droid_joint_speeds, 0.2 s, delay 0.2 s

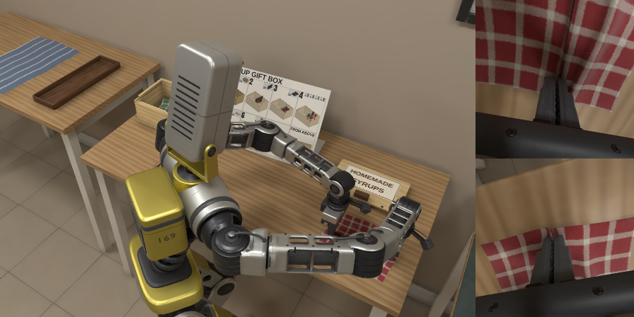R joints 91 30 -112 62 -79 72 -93, 565 -237 13, 0 0 -100, -84 -55 0, 2. L joints 77 -4 -89 65 78 -86 12, 458 -79 13, 1 0 -100, -84 -54 0, 2. Torso joints 357. Base. Camera -191 -792 1150, 30 68 -67, 91 -41 0

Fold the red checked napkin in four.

[0.10, 0.04, 0.03, 0.07, 0.02, 0.10, 0.02, 1.00, 0.09, 0.02, 0.08, 0.08, 0.05, -0.12, 0.04, 1.00, 0.000, 0.000, 0.000, 0.00]
